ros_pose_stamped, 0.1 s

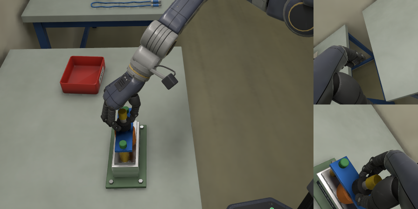R 532 -187 150, 0 0 -100, 95 31 0, 27, tips 14 26 124, 25 67 125, 5 68 126, -10 43 55, -22 42 51. L 413 303 276, 0 0 -100, -100 0 0, 96, tips 15 12 123, 21 -106 124, 4 -106 125, -13 -107 122, -28 -104 102. Base. Camera 540 358 760, -12 -69 -71, -98 18 -1
right_pose: {position: {x: 0.5324, y: -0.1873, z: 0.1503}, orientation: {x: -0.589, y: -0.808, z: 0.000, w: 0.001}}
right_gripper: {position: 0.0268}
right_thumb: {thumb_x: 0.0142, thumb_y: 0.0257, thumb_z: 0.1241}
right_index: {index_x: 0.0246, index_y: 0.0673, index_z: 0.1248}
right_middle: {middle_x: 0.0053, middle_y: 0.0676, middle_z: 0.1257}
right_ring: {ring_x: -0.0099, ring_y: 0.0432, ring_z: 0.0555}
right_little: {little_x: -0.0219, little_y: 0.0419, little_z: 0.0508}
left_pose: {position: {x: 0.4132, y: 0.3029, z: 0.2758}, orientation: {x: 0.707, y: -0.707, z: 0.001, w: 0.000}}
left_gripper: {position: 0.0960}
left_thumb: {thumb_x: 0.0150, thumb_y: 0.0120, thumb_z: 0.1231}
left_index: {index_x: 0.0211, index_y: -0.1057, index_z: 0.1242}
left_middle: {middle_x: 0.0040, middle_y: -0.1062, middle_z: 0.1253}
left_ring: {ring_x: -0.0125, ring_y: -0.1069, ring_z: 0.1215}
left_little: {little_x: -0.0282, little_y: -0.1044, little_z: 0.1022}
base: {forward: 0.0000, left: 0.0000, turn_left: 0.000}

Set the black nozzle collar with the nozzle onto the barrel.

right_pose: {position: {x: 0.5322, y: -0.1879, z: 0.1496}, orientation: {x: -0.714, y: -0.700, z: 0.001, w: 0.001}}
right_gripper: {position: 0.0119}
right_thumb: {thumb_x: 0.0165, thumb_y: 0.0527, thumb_z: 0.1151}
right_index: {index_x: 0.0223, index_y: 0.0550, index_z: 0.1212}
right_middle: {middle_x: 0.0053, middle_y: 0.0528, middle_z: 0.1202}
right_ring: {ring_x: -0.0101, ring_y: 0.0435, ring_z: 0.0553}
right_little: {little_x: -0.0215, little_y: 0.0419, little_z: 0.0508}
left_pose: {position: {x: 0.4131, y: 0.3026, z: 0.2760}, orientation: {x: 0.707, y: -0.707, z: 0.001, w: 0.000}}
base: {forward: 0.0002, left: -0.0001, turn_left: 0.000}
